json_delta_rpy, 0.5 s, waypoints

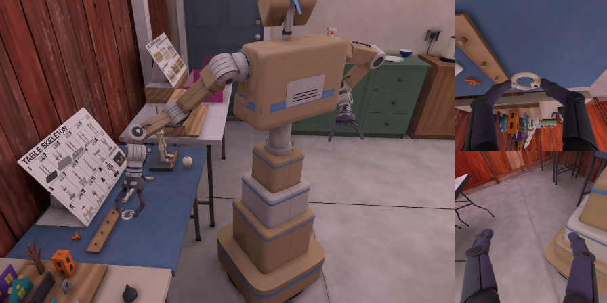R -112 -324 163, -65 56 -51, 74 62 -26, 126, tips 0 -74 146, 0 74 147. L -2 716 78, -36 33 -87, -66 -75 -1, 43, tips 0 21 146, 0 -38 146. Base. Camera -928 819 881, 74 -43 -53, -51 -86 -1

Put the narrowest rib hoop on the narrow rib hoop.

{"right": {"position": {"x": 0.0, "y": -0.6, "z": -0.3}, "rotation": {"roll": 0.1, "pitch": 0.0, "yaw": 0.0}, "index": {"index_x": 0.0, "index_y": -0.1, "index_z": 0.0}}, "left": {"position": {"x": 81.2, "y": -59.2, "z": 60.0}, "rotation": {"roll": -2.0, "pitch": -1.3, "yaw": 39.4}, "grip": 0.23, "thumb": {"thumb_x": 0.0, "thumb_y": -16.6, "thumb_z": -6.2}, "index": {"index_x": 0.0, "index_y": 27.6, "index_z": -6.7}}}
